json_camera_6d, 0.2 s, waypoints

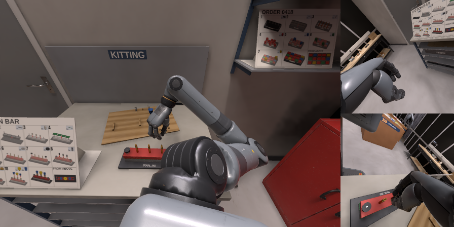R -44 94 538, 0 80 60, -75 40 -53, 6, tips 17 35 124, 24 57 125, 6 59 124, -14 43 56. L -456 404 -65, 0 80 60, 87 30 -40, 32, tips 17 -22 124, 26 -71 124, 6 -71 124, -13 -40 67. Base. Head -77 36. Camera 1415, 0 -80 -59
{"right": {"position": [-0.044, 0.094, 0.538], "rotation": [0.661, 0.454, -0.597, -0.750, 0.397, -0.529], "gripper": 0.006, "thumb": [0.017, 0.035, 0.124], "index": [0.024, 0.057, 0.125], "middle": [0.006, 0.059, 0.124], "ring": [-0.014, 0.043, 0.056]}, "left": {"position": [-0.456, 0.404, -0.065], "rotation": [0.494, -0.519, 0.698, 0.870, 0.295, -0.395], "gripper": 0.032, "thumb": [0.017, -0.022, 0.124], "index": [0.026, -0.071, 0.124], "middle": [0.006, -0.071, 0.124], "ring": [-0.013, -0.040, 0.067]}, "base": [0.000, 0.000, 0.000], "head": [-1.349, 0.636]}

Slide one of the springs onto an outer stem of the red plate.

{"right": {"position": [-0.039, 0.110, 0.533], "rotation": [0.748, 0.393, -0.535, -0.664, 0.448, -0.598], "gripper": 0.000, "thumb": [0.019, 0.045, 0.120], "index": [0.023, 0.050, 0.122], "middle": [0.006, 0.055, 0.122], "ring": [-0.013, 0.043, 0.056]}, "left": {"position": [-0.457, 0.404, -0.065], "rotation": [0.494, -0.519, 0.698, 0.870, 0.295, -0.395], "gripper": 0.032, "thumb": [0.017, -0.022, 0.124], "index": [0.026, -0.071, 0.124], "middle": [0.006, -0.071, 0.124], "ring": [-0.013, -0.040, 0.066]}, "base": [0.000, 0.000, 0.000], "head": [-1.349, 0.636]}
